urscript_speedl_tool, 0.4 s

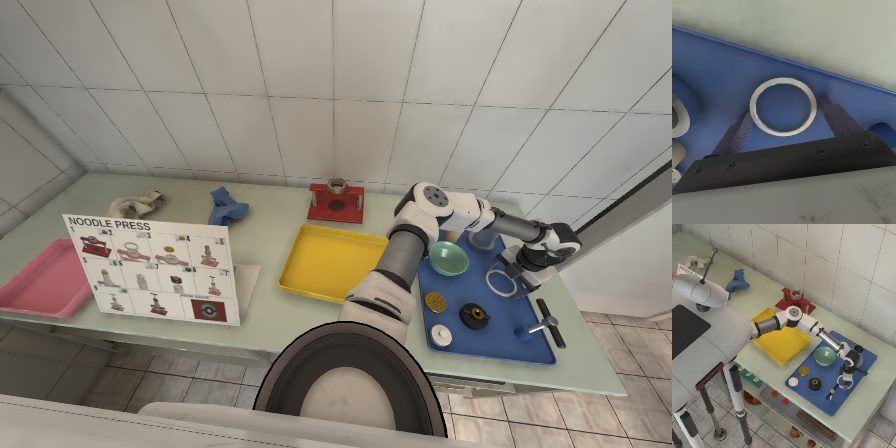R 523 655 310, 0 100 0, 38 0 -93, 93. Base. Camera 1473, 0 77 64, 100 0 0

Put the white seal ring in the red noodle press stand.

speedl(in_tool([0.000, 0.000, 0.000, 0.00, 0.00, 0.00]), a=5)
rq_move(71)
set_base([0.000, 0.000, 0.000])
